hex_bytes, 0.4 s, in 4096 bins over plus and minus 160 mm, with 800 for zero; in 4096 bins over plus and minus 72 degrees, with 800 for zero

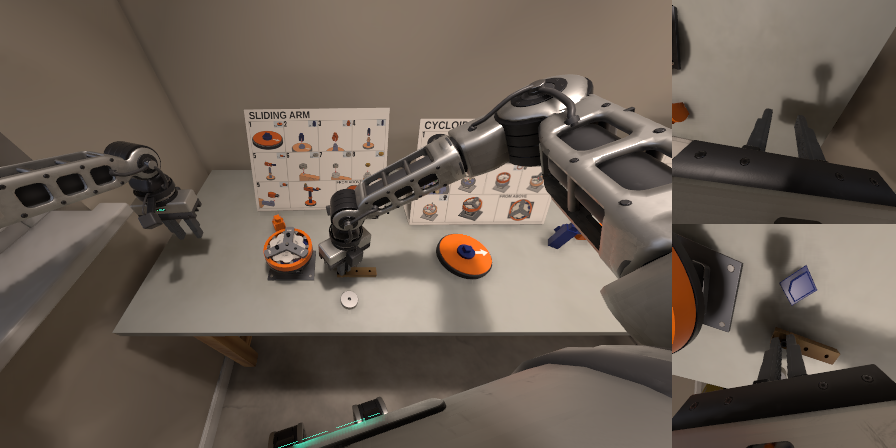R 20 502 292, 0 100 0, 82 0 57, 9. L -368 438 355, 0 100 0, -100 0 -10, 32. Base. Head -14 49. Camera 530, 0 75 66, 100 0 0

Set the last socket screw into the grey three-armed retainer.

802801743801801788FFF800800800800800800B49800800800800800
